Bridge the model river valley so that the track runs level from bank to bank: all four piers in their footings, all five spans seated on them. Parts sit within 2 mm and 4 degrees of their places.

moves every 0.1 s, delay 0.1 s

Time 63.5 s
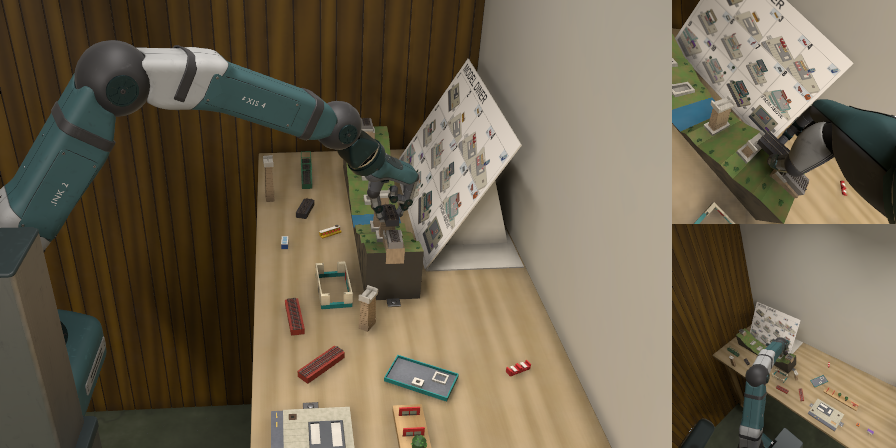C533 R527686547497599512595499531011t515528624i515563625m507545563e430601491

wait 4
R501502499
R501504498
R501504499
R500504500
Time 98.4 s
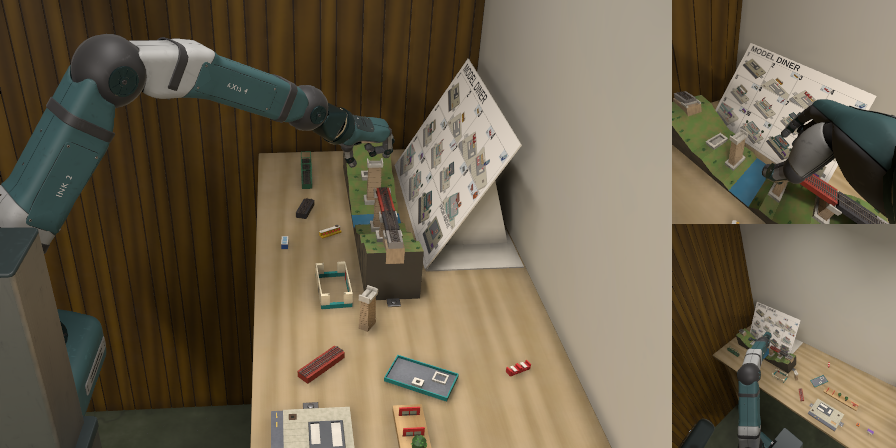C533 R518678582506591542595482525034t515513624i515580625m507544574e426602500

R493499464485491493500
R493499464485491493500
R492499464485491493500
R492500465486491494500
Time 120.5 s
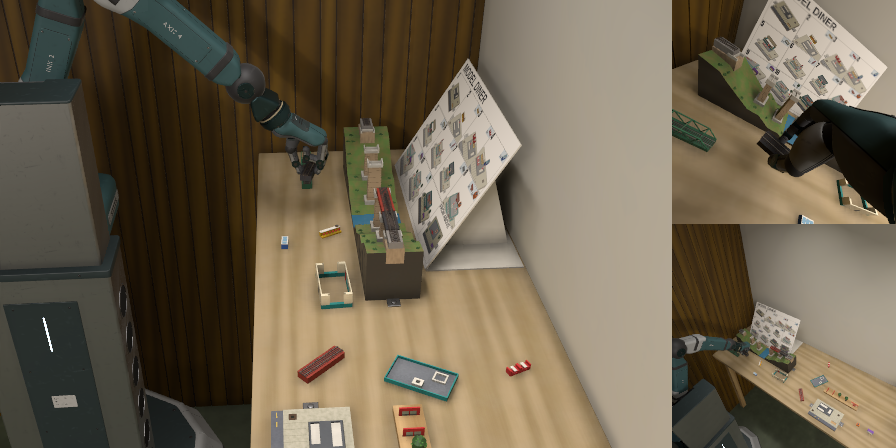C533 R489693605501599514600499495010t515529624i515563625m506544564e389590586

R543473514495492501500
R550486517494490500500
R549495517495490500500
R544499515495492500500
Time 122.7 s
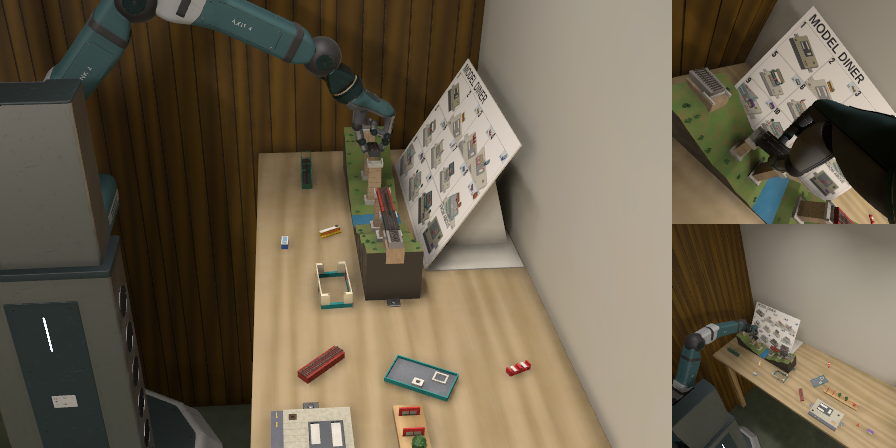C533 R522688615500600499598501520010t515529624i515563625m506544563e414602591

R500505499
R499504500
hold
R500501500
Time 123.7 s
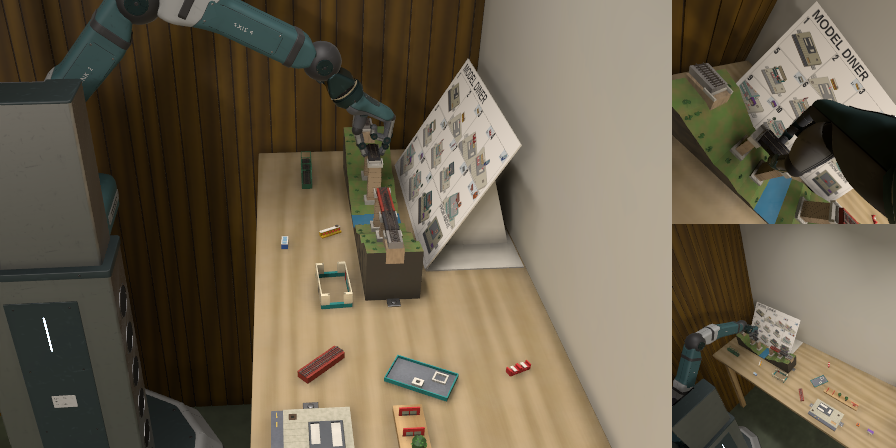C533 R522690615500600499598501520010t515529624i515563625m506544563e414603592

R500496500t500497500i500503500m500499500
R499488501t500495500i500506500m500499501
R494479504t500484500i500517500m500498503
R479483512503501500500t500487500i500514500m500500508
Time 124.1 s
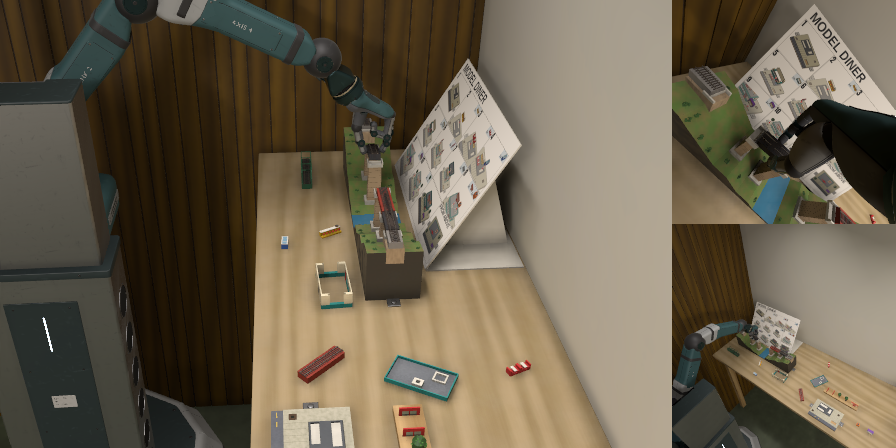C533 R522687615500600499598501520015t515526624i515567625m506544563e414602591

R465493521506503501500t500491500m500500508
R458498525507503501500i500502500
R457500526507502501500m500501504
R458504527507502501500
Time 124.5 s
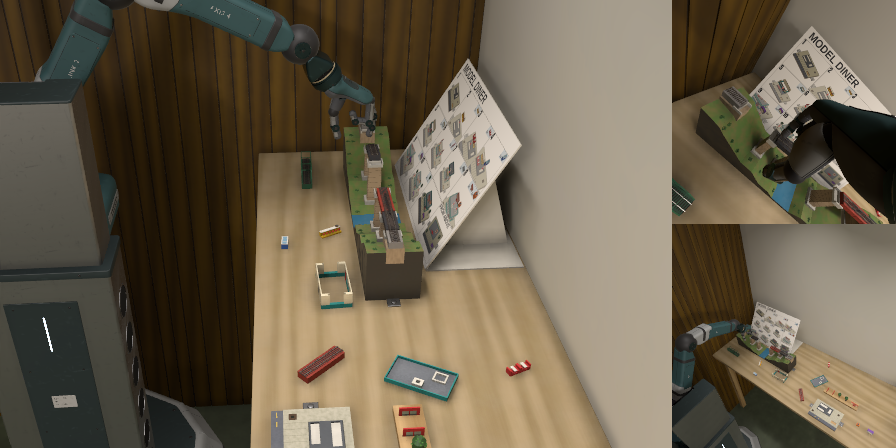C533 R509682623500600506599499517034t515513624i515580625m506543571e403596592

R460510528507502501500
R467520527506500502500m500500501
R473529525504499502500
R481535521503499501500
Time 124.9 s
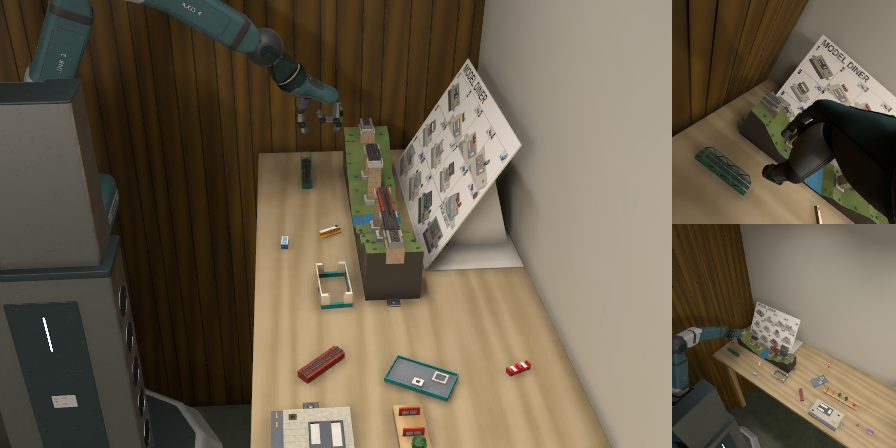C533 R492687634499599515599499515034t515513624i515580626m506544574e393592593

R487536516502499500500
R493530510501499500500
R497523506
R499513503
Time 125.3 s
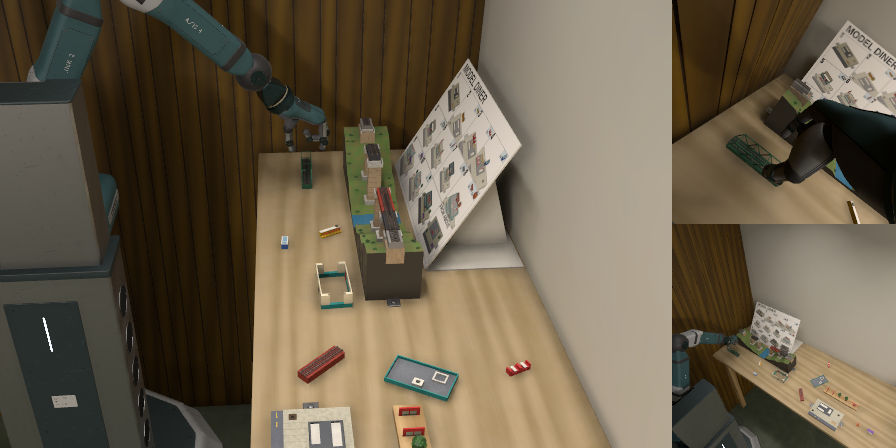C533 R486701640498598518599499516034t515513624i515580626m506543574e397594596

hold
hold
hold
Ri500501500m500500501
Rt500494501i501508501m499501512
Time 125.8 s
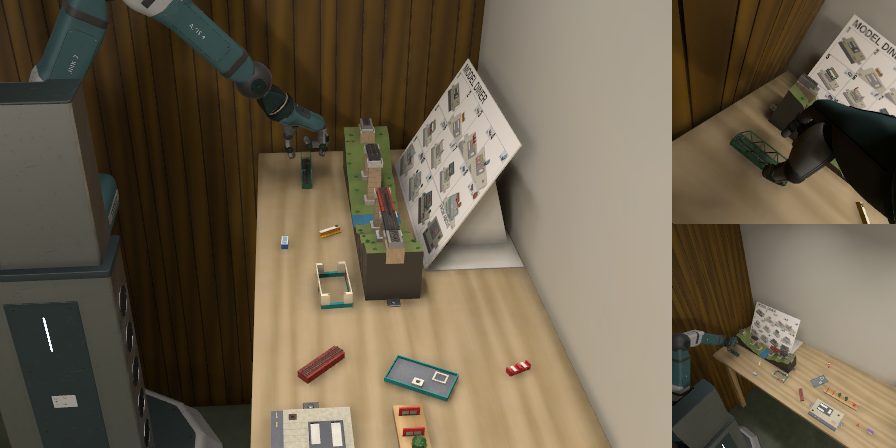C533 R486705641498598518599499517034t515513624i515580626m506543574e399595597

Rt500485501i503517501m498509532
Rt500479499i505519499m498538546
Rt500481497i505516497m499559537
Rt500488498m500553519
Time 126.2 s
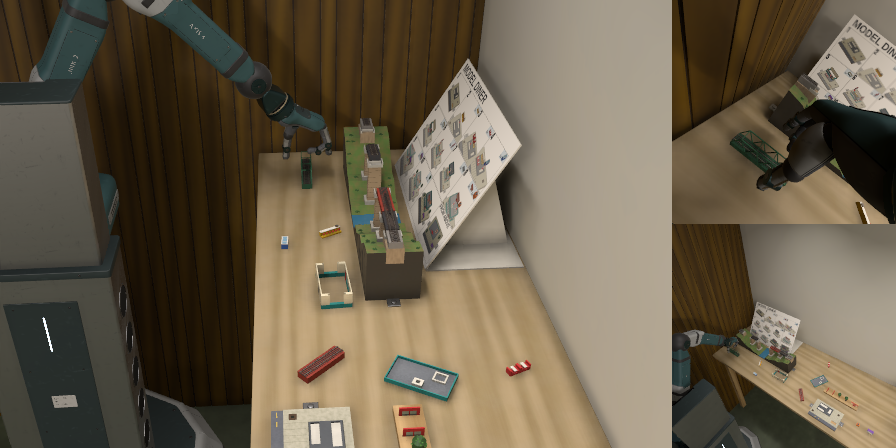C533 R486705641498598518599499517070t515496625i519598626m504564616e399595597

Rm501526503
Rm500511500
Rm500504499
R499501501t500511501i500484501m500489499
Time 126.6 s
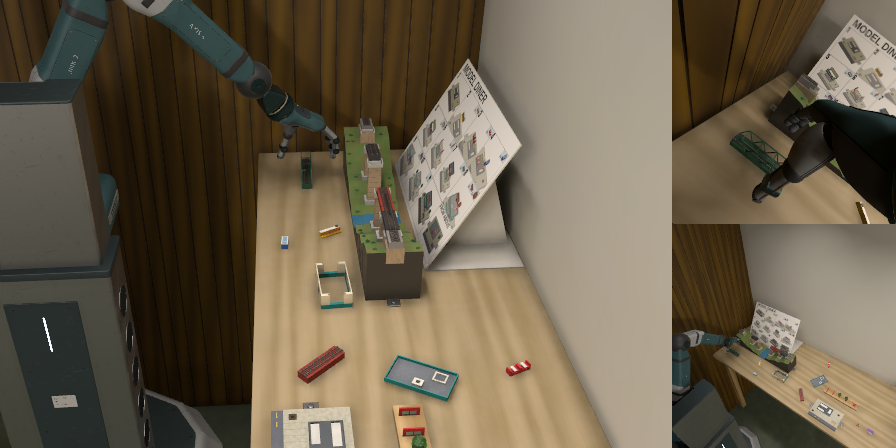C533 R486705641498598518599499517096t515488623i521605624m504605626e399595597

R499503501t500517502m500489500
R500505501500500500500t500516501i500485501m500488500
R500506501t500512500i500487500m500488500
R500505502t500511500i500487500m500488500
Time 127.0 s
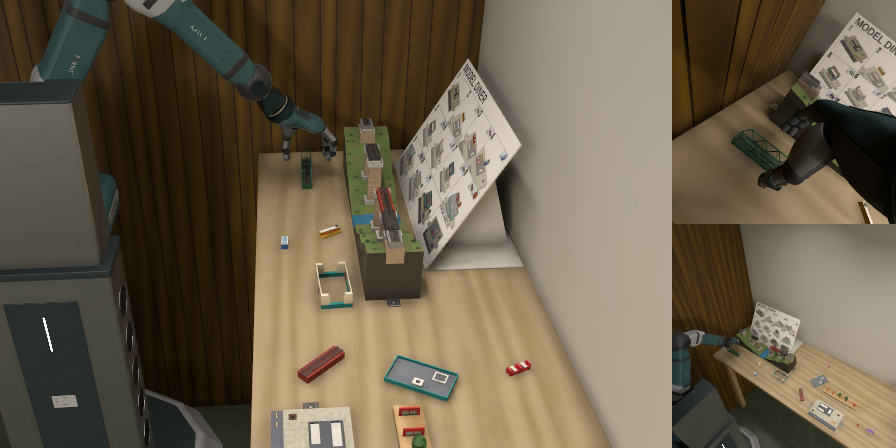C533 R486706642497598518599500517072t515504625i521588625m504593625e400595598

R500505502t500513500i500488500m500488500
R500505501t500511500i500495500m500488500
R500505501500500501500t500503500i500497500m500495500
R499505502t500502500m500495500
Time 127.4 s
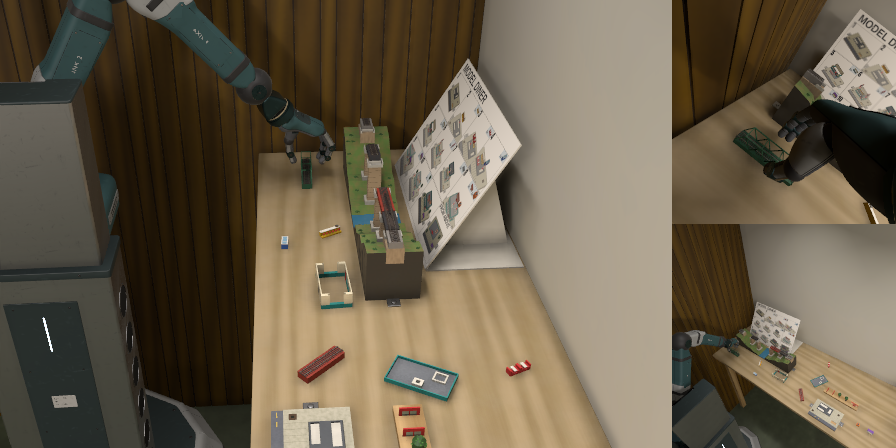C533 R486709642497598519599500517044t515517625i521576625m504577625e401596599

R500506502i500498500m500499500
R500506501t501500500i500499500
R500505501t500502500i500498500m500499500
R499506501i501500500
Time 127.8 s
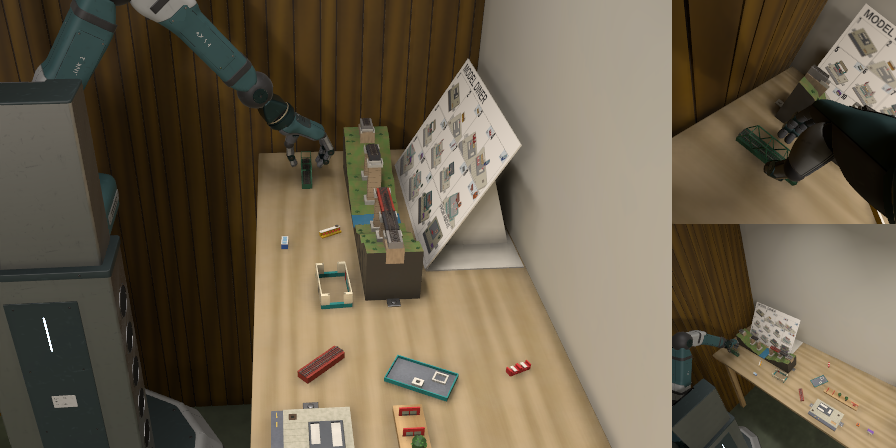C533 R486711643496598519599500517042t515517625i521574625m504575625e403597599

R500506501
R500506501i500501500
R500506501
R500506501
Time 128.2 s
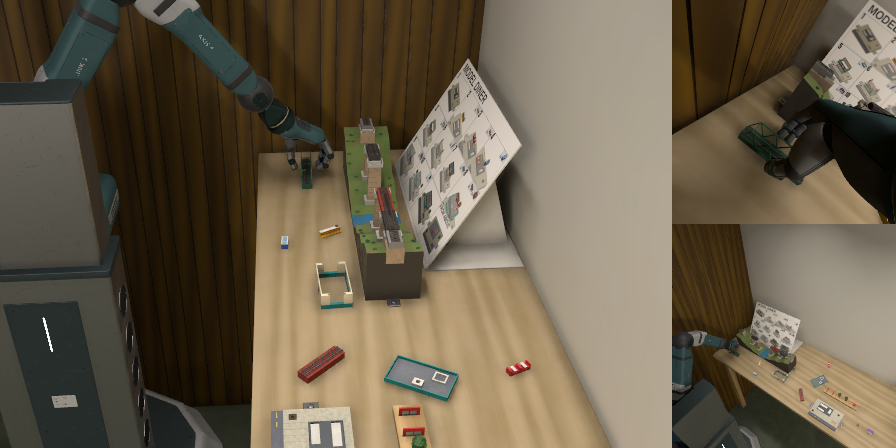C533 R486714643496598519599501517040t515519625i521574625m504574625e404598600

R500505501
R500505501
R499506501500500500500
R500506501
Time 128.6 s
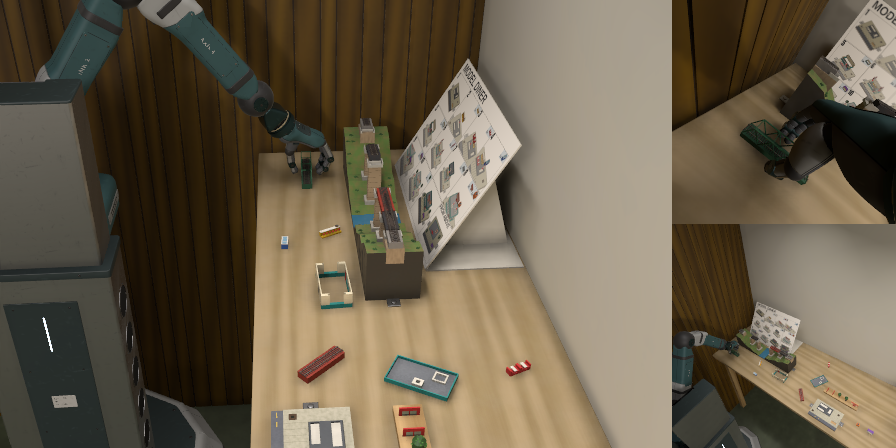C533 R486716644496598519599500517040t515519625i521574625m504574625e406599601

R500504501
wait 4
Rm499500500
hold
R500501501500500500500
hold
R500501500t500506500i500495500m500496500
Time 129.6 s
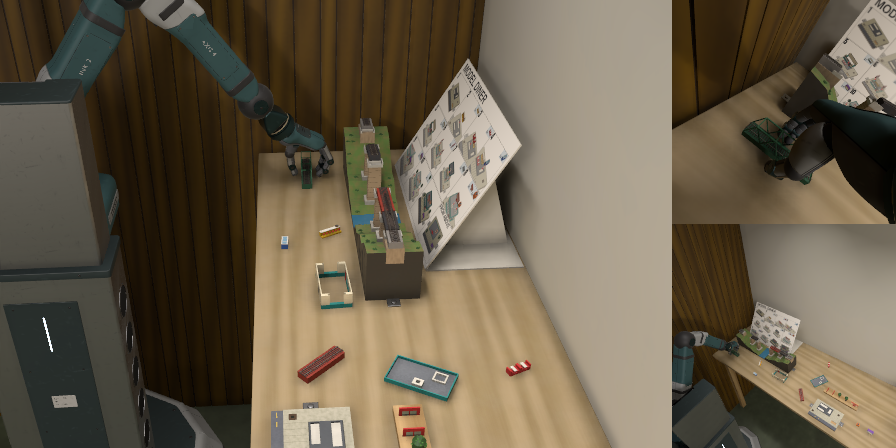C533 R486717644497598519598500517040t515519625i521574625m504574625e407600602

hold
Ri500495500m500496500
Rt500505500i500495500m500496501
Rt500505500i500495500m500496501
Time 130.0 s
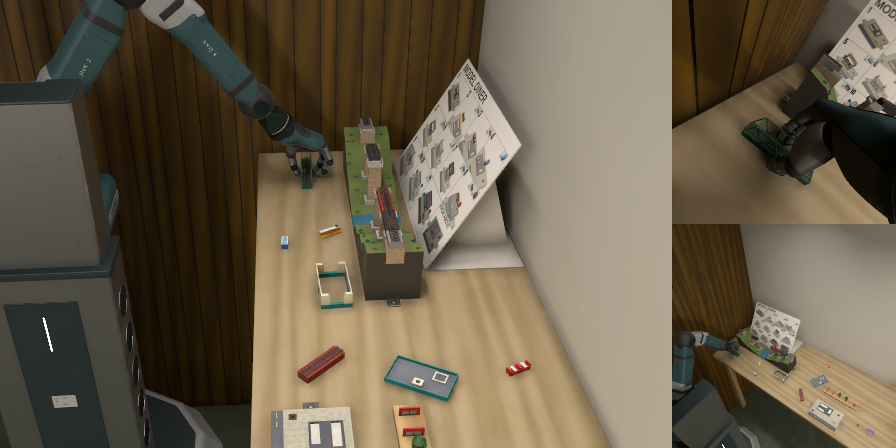C533 R486717644497598519598500517030t515525625i521569625m504570625e407600602

Rt500505500i500495500m500496500
Rt500505500i500495500m500494500
Rt500500499i501500500m500494500
Ri500500499m500495500
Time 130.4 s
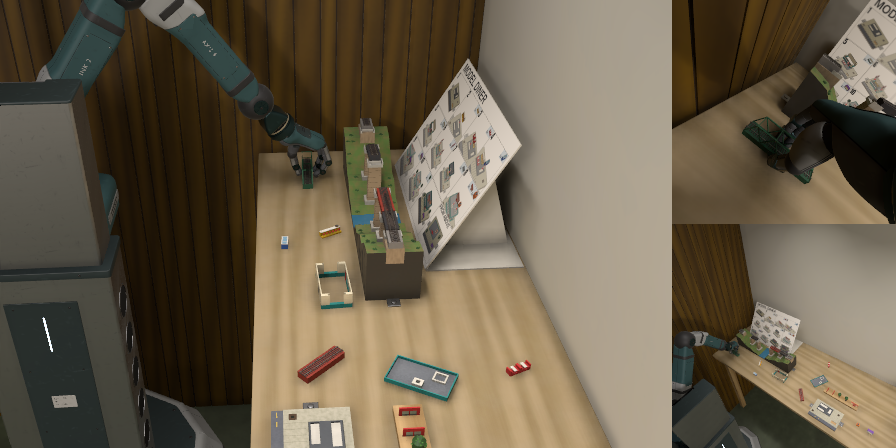C533 R486717644497598519598500517022t515528625i521565626m504565625e407600602

Rm500495500
Rt500506499i500496499m500500499
R499500500t501511498i500493499m500500499
R499493500
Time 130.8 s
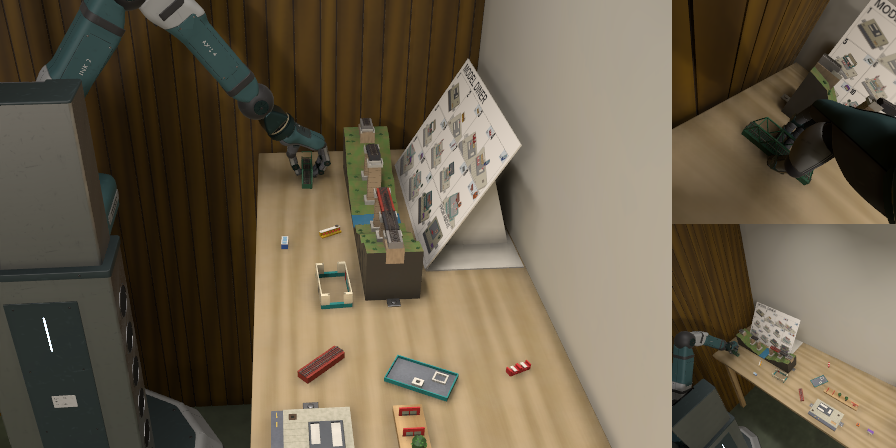C533 R486717644497598519598500517021t515528624i521565625m504563625e407600602

R500481501m500498499
R501468501
R501458500
R503453500
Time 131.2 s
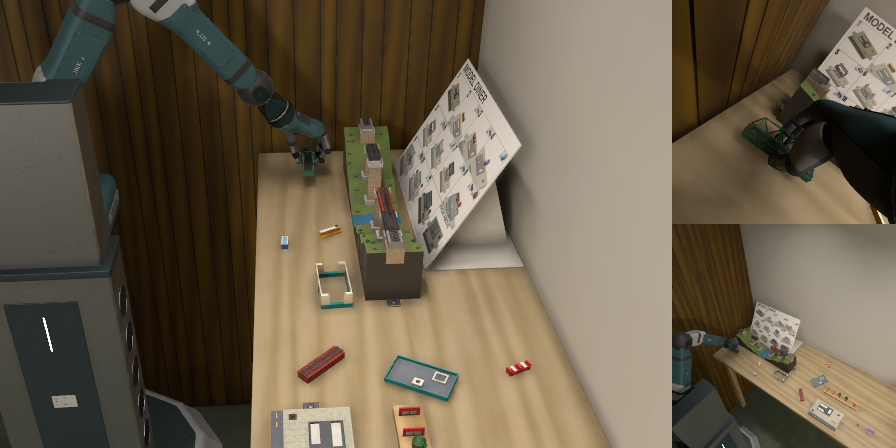C533 R486708644497598519599500517020t515529624i522564626m504564625e402597600

R507451500
R513453500500501500500
R521456500
R527465500500502500500
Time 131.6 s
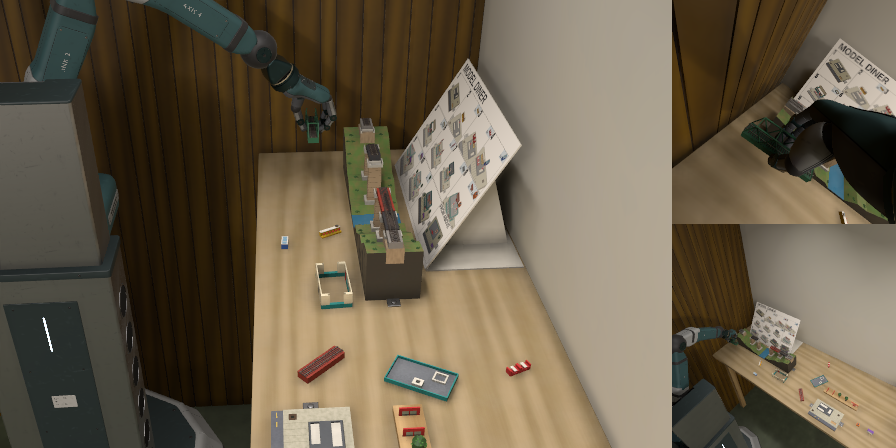C533 R490687644497598519599500516020t515529624i522564626m504564625e394592595

R530479500500502500500
R524490500
R512497500
R502499499
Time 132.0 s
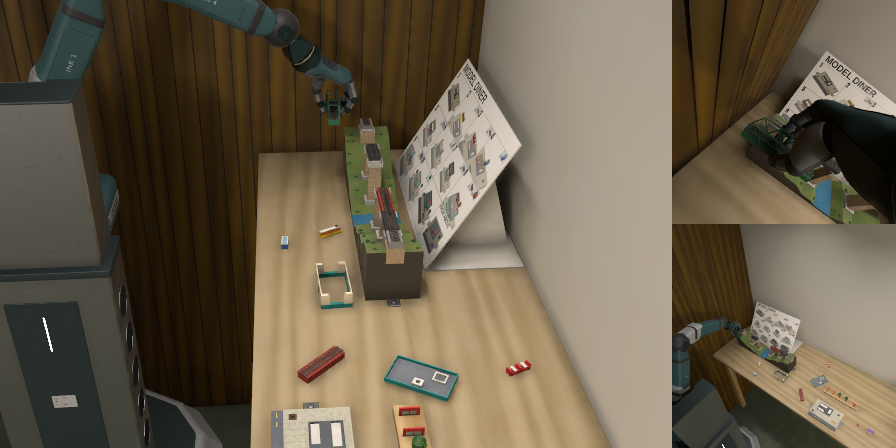C533 R501679644497598519599500514020t515529624i522564626m504564625e398594596

hold
R500500499500500500500
hold
R500500500 B497500499
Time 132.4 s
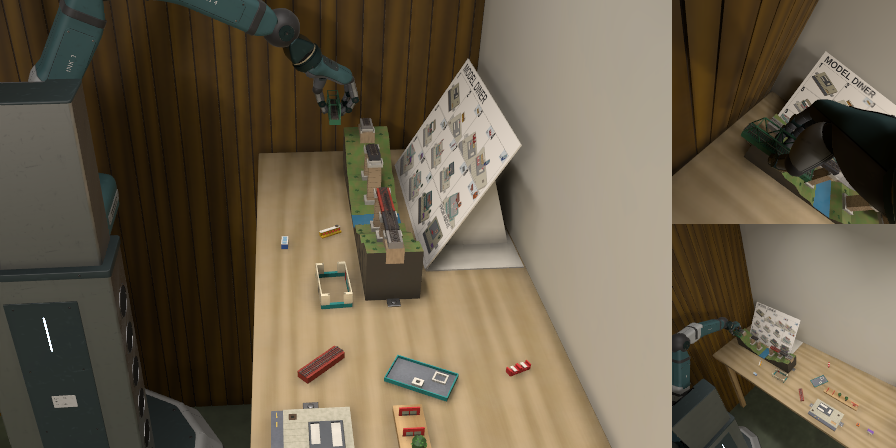C533 R501679644497598518599500514020t515529624i522564626m504564625e398594596

B488500495
B475500489
Ri499493498 B462501485
B451501481
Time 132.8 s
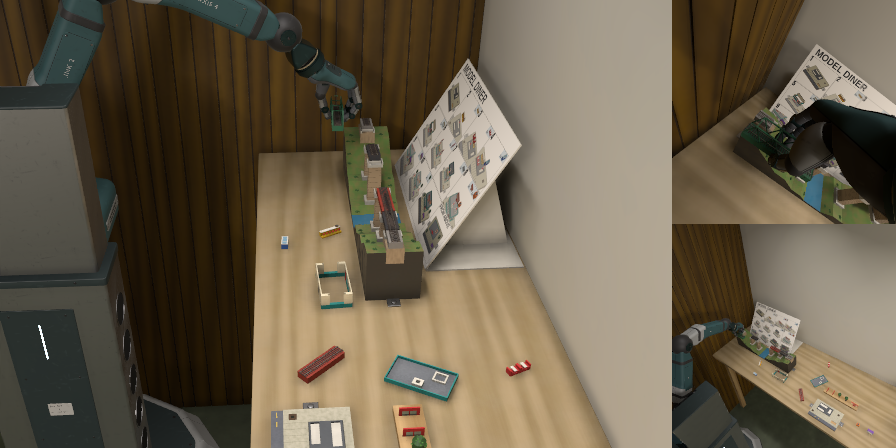C533 R503679634498598518599500512020t515529624i522564626m504564625e399594590

B444501479
R500499499 B439501477
B437501475
B439501475
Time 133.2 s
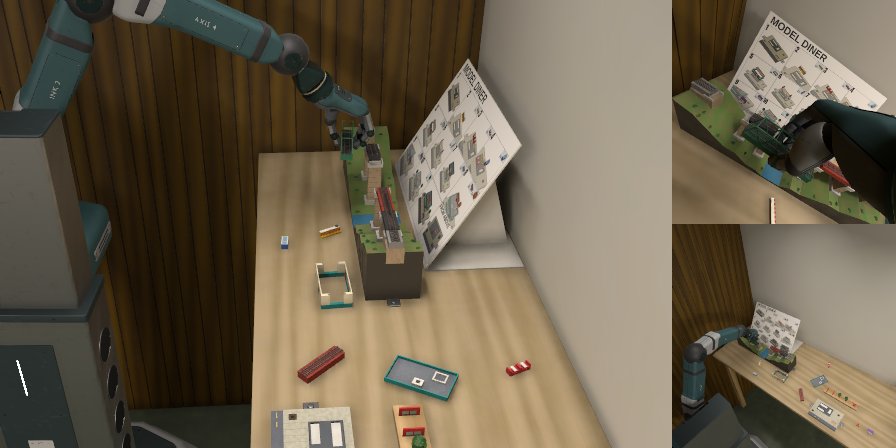C533 R509679599499598519600500505020t515529624i521564625m504564625e402594565

B445501476
B453501480
B463501485
B475500490
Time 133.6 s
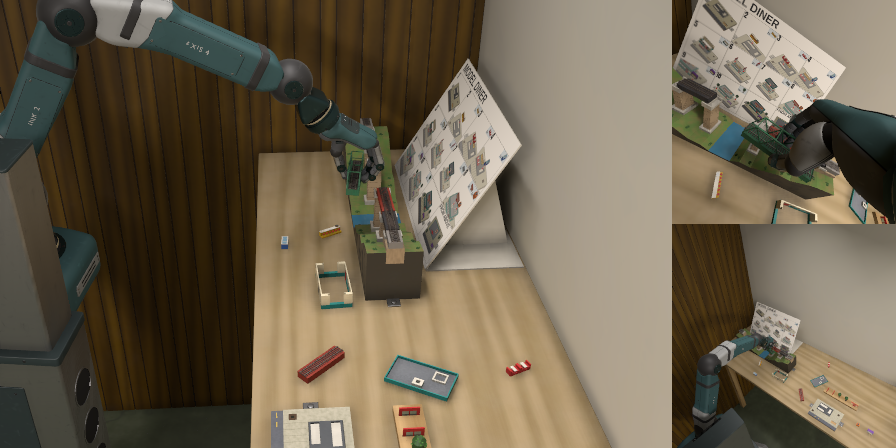C533 R512678567500598519600500498020t515529624i521564625m504564625e403594538

B488500496
R500501502 B497500492
B501500479
B501500461
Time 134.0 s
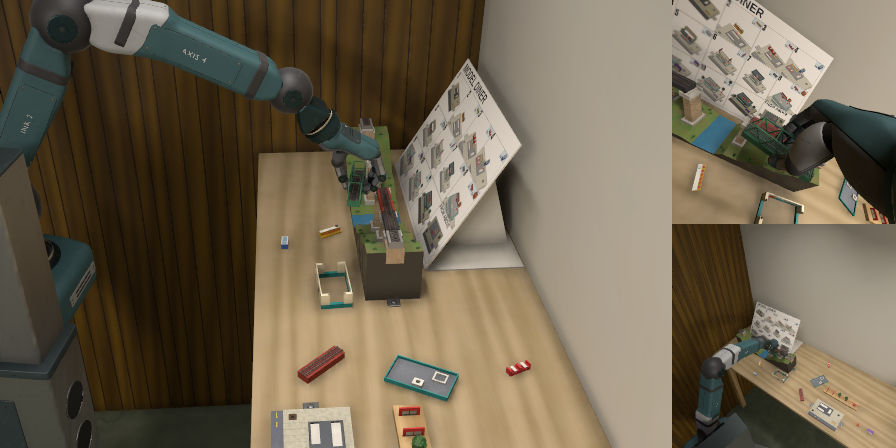C533 R513679559501598519600500496020t515529624i521564625m504564625e403594530

R500500498 B500500447
B500500437
R500499499t502508499m501498500 B500500433
B500500433
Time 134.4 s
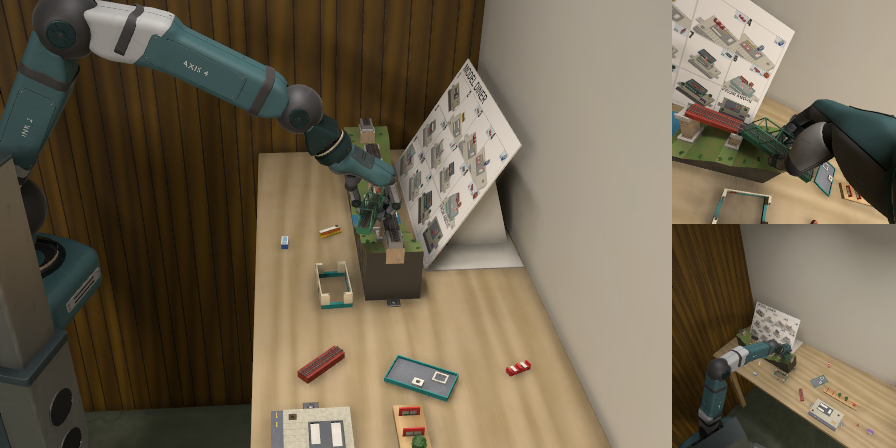C533 R519679534504598518598500480020t515529624i521564625m504564625e406594525

B500500438
R500500500 B500500448
B500500461
R500500501 B500500478
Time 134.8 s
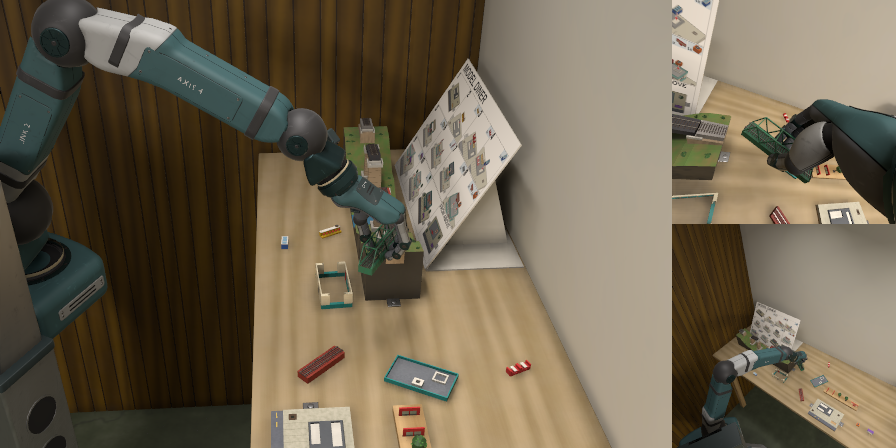C533 R521679506507598517593500463020t516529625i521564625m505564625e408594517

hold
R500500501
hold
hold
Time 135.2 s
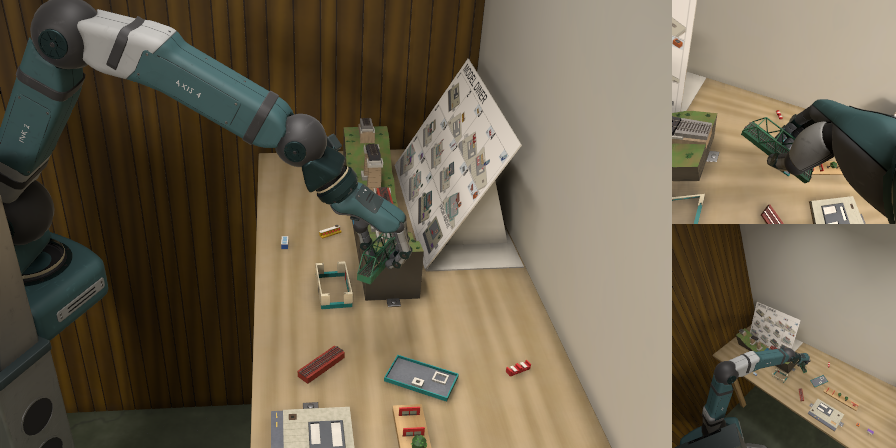C533 R521679503507598517592500461020t516529625i521564625m505564625e409594515

hold
R494500517500497500500
R489500534500494500500
R489500546500491500500
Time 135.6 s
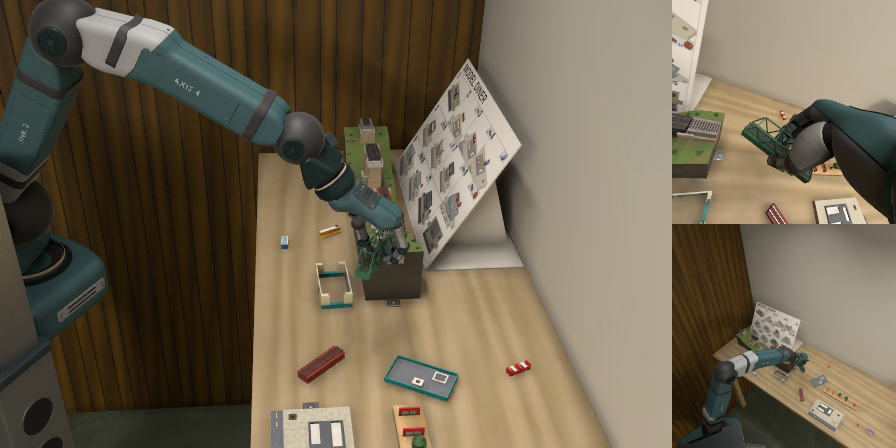C533 R520679508507598518593500464020t516529625i521564625m505564625e408594516

R491500552500490500500
R494501554500489501500
R498499555500489501500
R501499557500489500500
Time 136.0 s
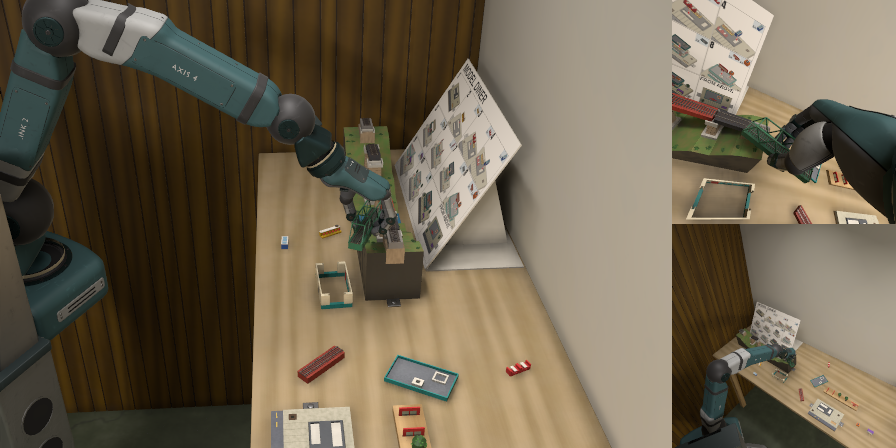C533 R516679529504598518598500478020t516529625i521564625m505564625e404592521

R503499558500489500500
R504499558500489500500
R504500558500489500500
R505501559500489500500
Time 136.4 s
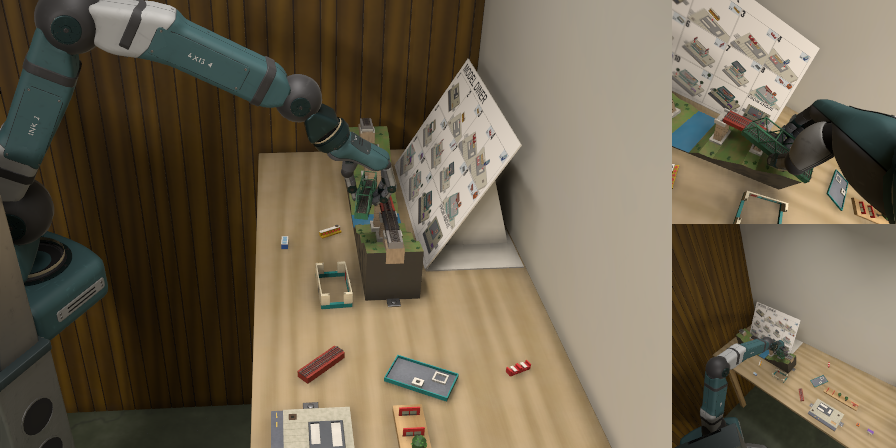C533 R517678553501598517600500495020t516529625i521564625m505564625e406593527

R507502559500490500500
R511501558500491500500
R513500556500491500500
R512502551500492500500
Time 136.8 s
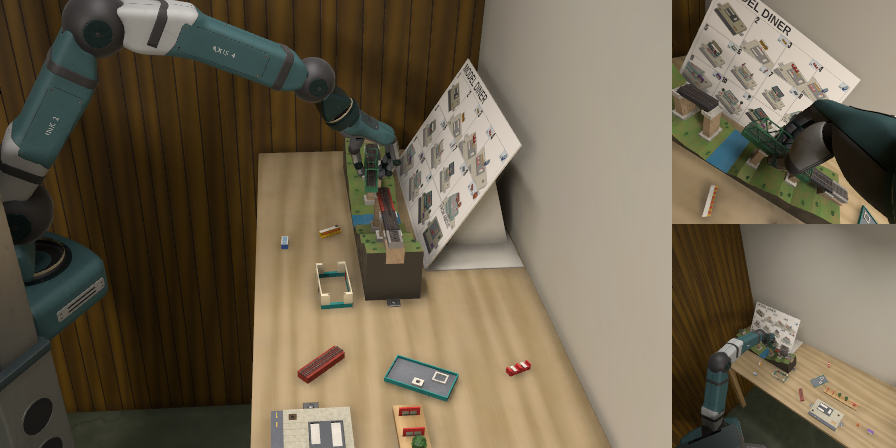C533 R521679580497599517599501512020t516529625i521564625m505564625e415599536

R510506543501494500500
R506511527501497499500
R503515513
R501512505500499500500
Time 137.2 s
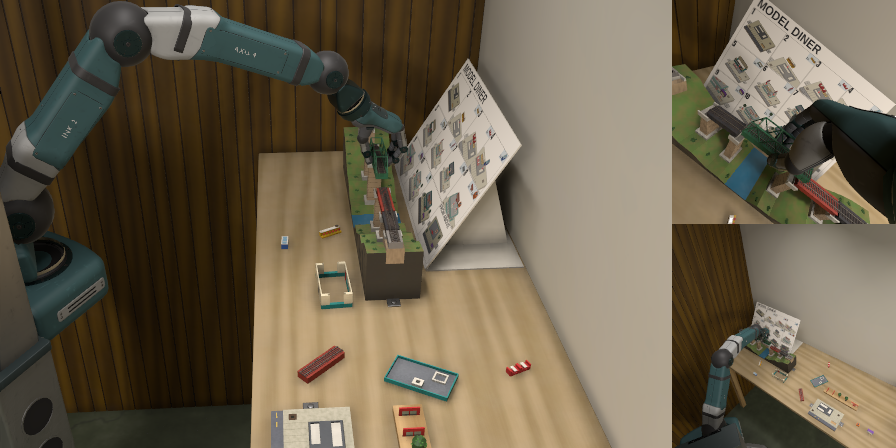C533 R524682592496599517598501517020t516529625i521564625m505564625e420603541

R500506501
R500502500
hold
R500500499
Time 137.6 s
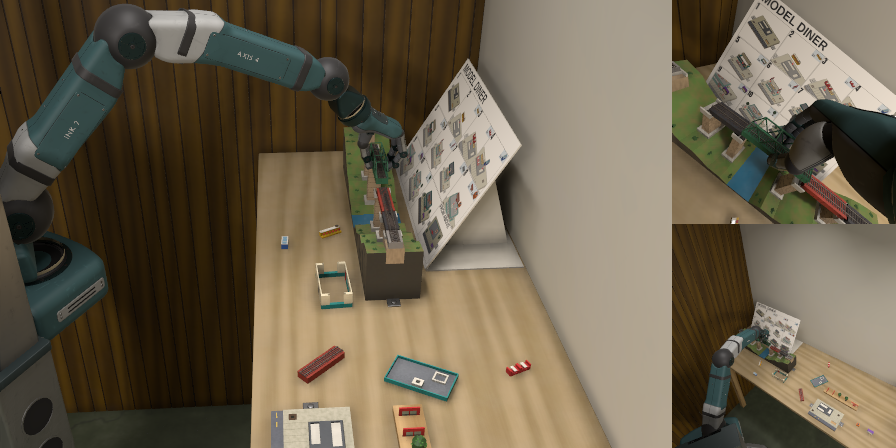C533 R524685592496599516598501518020t516529625i521564625m505564625e421605542

hold
hold
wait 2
R500502500501501499500
R500503500502501498500
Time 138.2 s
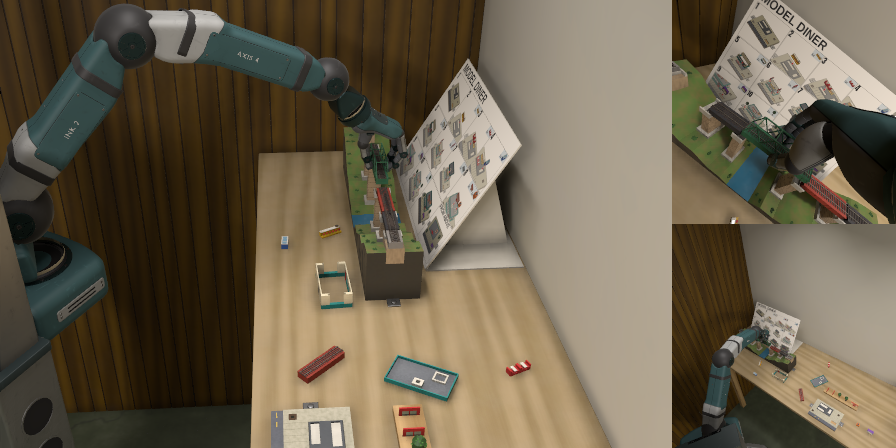C533 R524685592496599517598501518020t516529625i521564625m505564625e421605542

R500504500
R500504500
R500504500
R500504500
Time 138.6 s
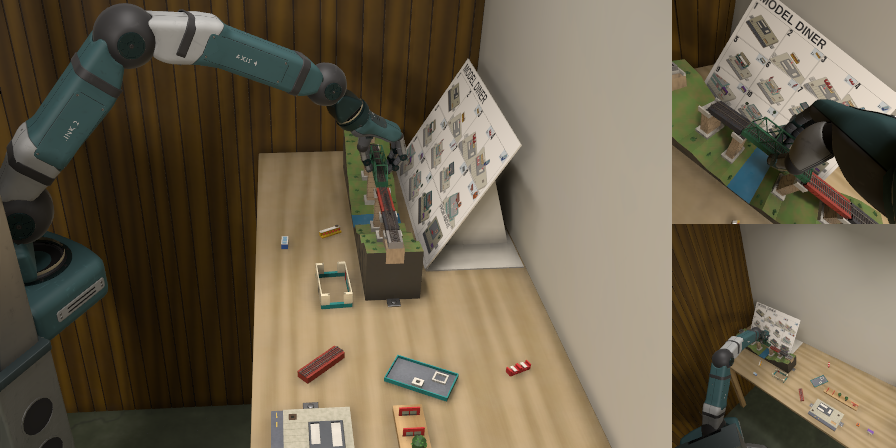C533 R524687592498598518599499517020t516529625i521564625m505564625e421604542

R499505500
R500505500
R500503500
hold
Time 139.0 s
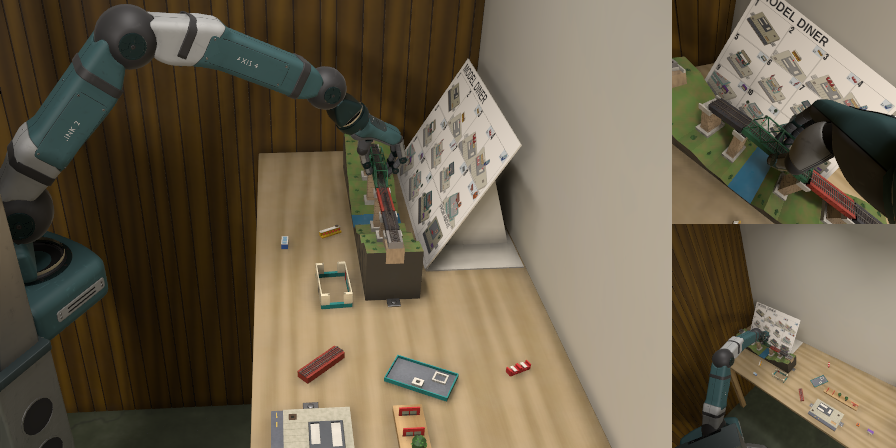C533 R524688592498598518599499517020t516529625i521564625m505564625e422605542

R500500500
hold
hold
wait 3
R500497500t500508498m499499500
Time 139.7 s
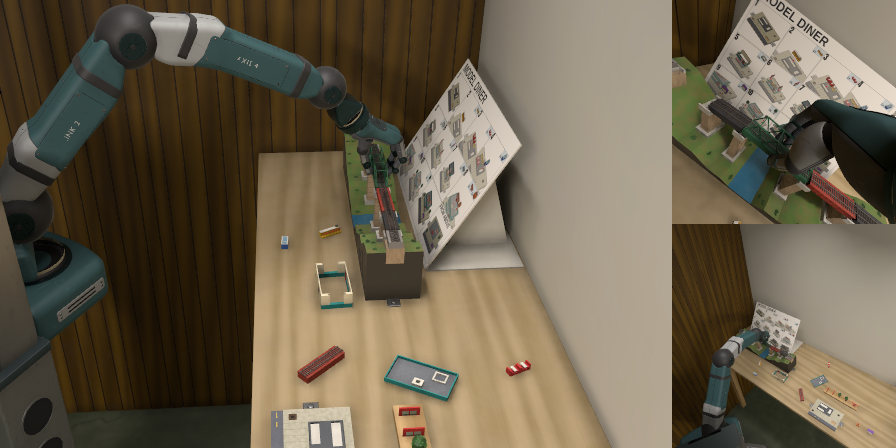C533 R524688593498598518599499517020t516529625i521564625m505564625e422605542

R500494500
R501494499498499501500
R501497499497498503500
R501499500497498503500
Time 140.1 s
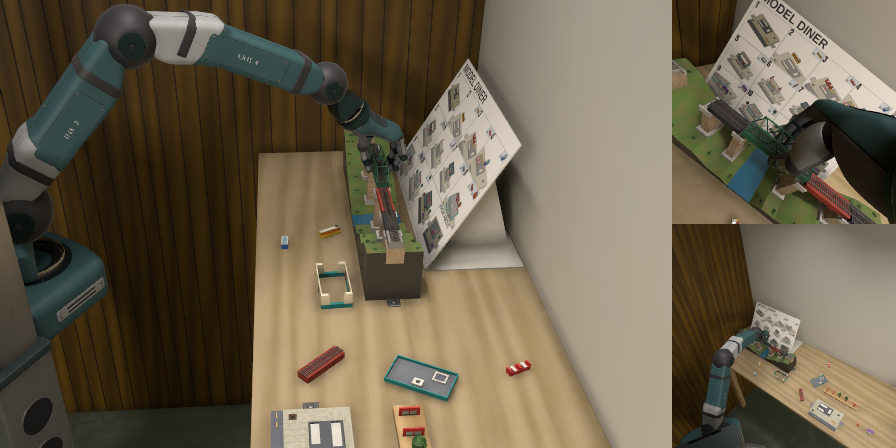C533 R524686592496599516598501518020t515529625i521564625m504564626e421605542

R500500501499499501500
hold
hold
hold
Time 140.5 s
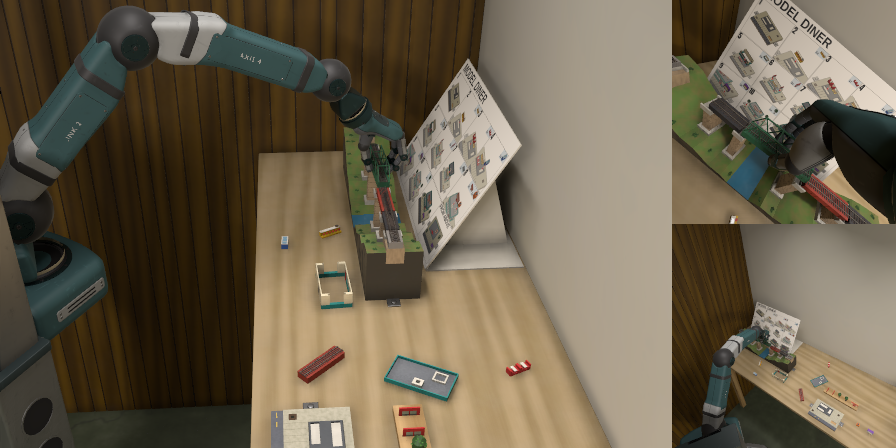C533 R524686592495599515598503519020t515529625i521564625m504564626e422605543

R500500500502502499500
R500500500503503499500
R500500499502503499500
hold
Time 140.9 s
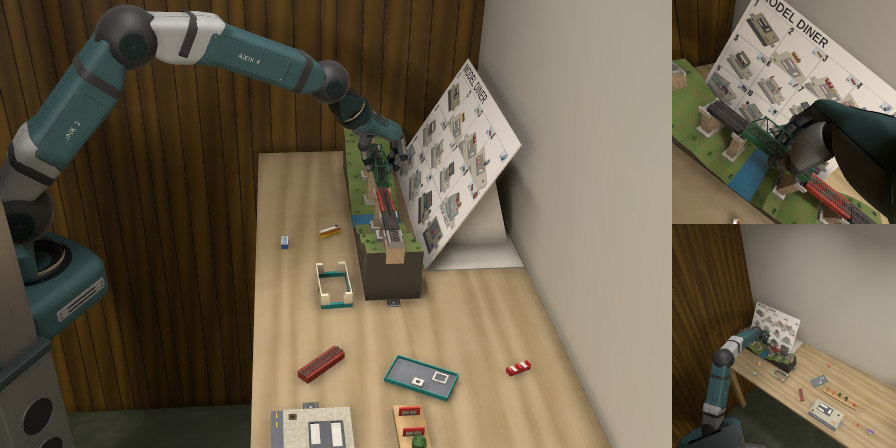C533 R524686593496598518599501517020t515529625i521564625m504564626e422605542

R500500500501501500500
hold
R500500500
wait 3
R500500499501500499500
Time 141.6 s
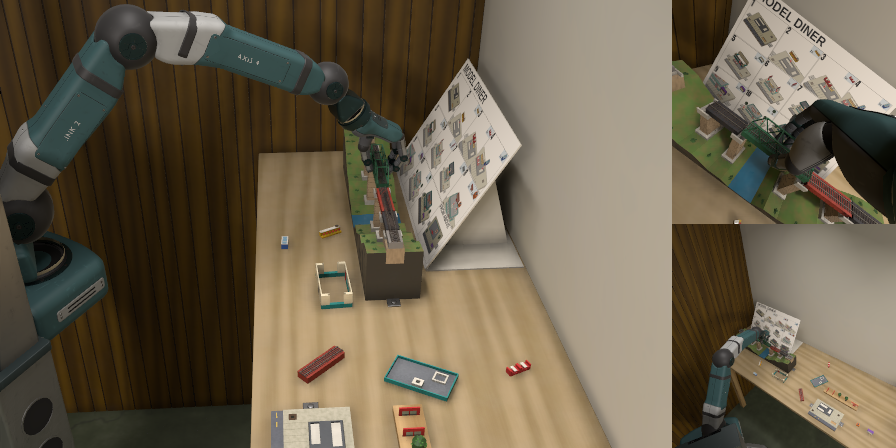C533 R524687592496598519599501515020t515529625i521564625m504564626e422605542

R500501499501501499500
R500501500
R500503501
R500504500
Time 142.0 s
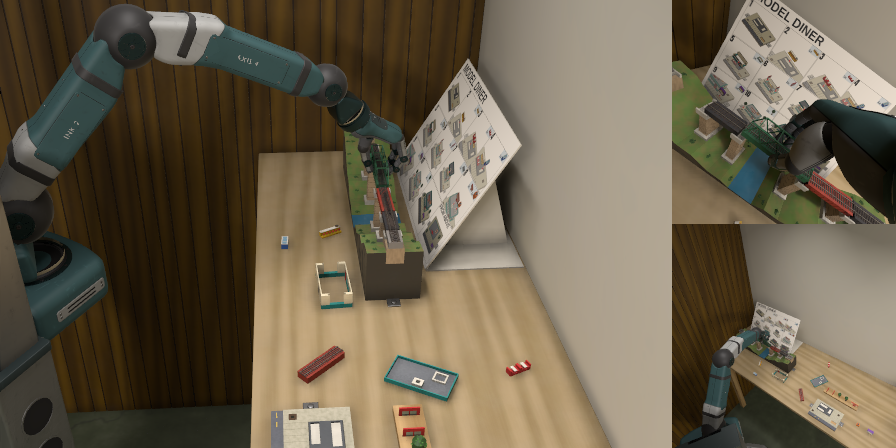C533 R524687592497598520599500514020t515529625i521564625m504564626e421605542

R500505500
R500505500
R500505501
hold
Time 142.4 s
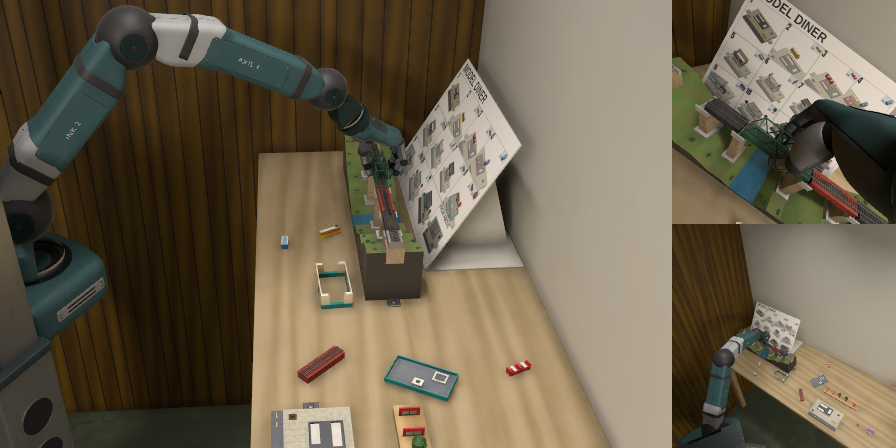C533 R524689592497598520599500514020t515529625i521564625m504564626e422605542

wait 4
R500500500t501504499i500496499
R499499500t500501500i500499500m500499500
R500498500t500498500i500502500m500502500
R500496500t500496500i500504500m500505500
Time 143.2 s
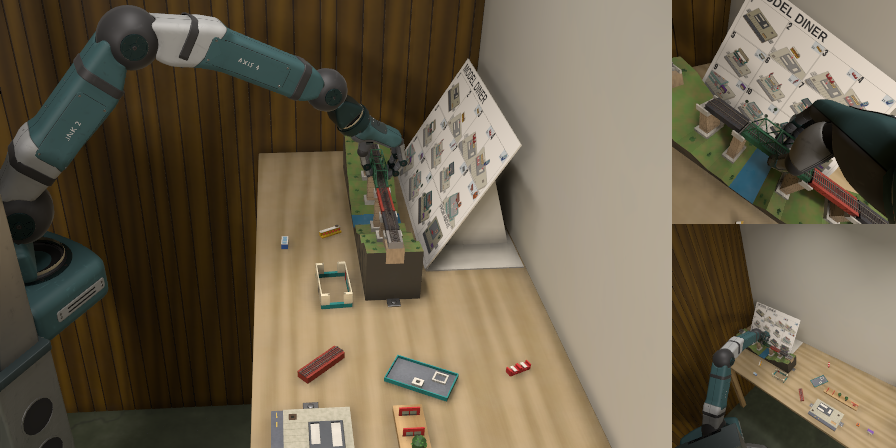C533 R524689592497598520599500514022t515528625i521564626m504564626e422605542

R500486499t500491500i500509500m500510500
R500473497t500485500i500515500m500515500
R495464486500502500500t500488500i500512500
R490464473501505500500t501493499
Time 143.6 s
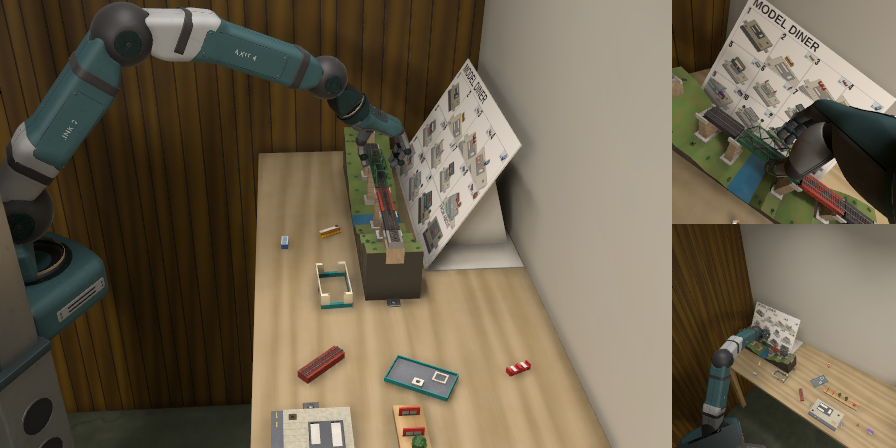C533 R524681591497598520599500514045t515517625i521576626m503577626e420604541

R485477461502508500500
R482492452502510500500
R482500449502511500500
R482501447502511500500
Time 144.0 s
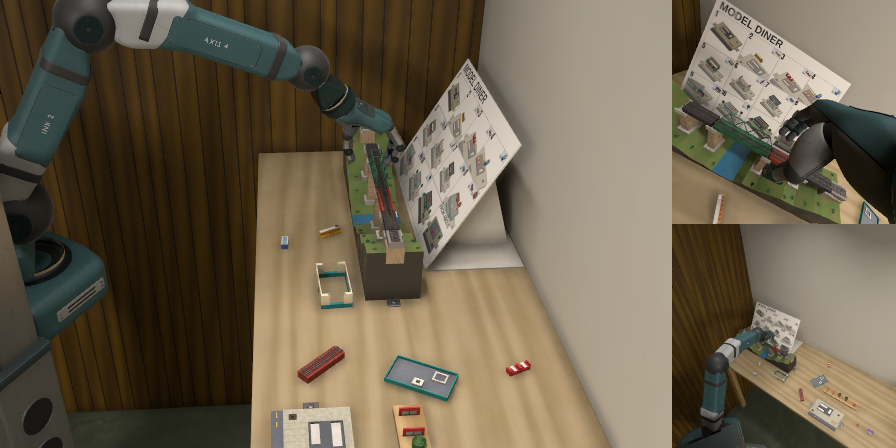C533 R517673571501597523600499499053t515513624i521580625m503581626e407594532

R482501447502512500500
R482501448502512500500
R481501448502513500500
R481501447502513500500
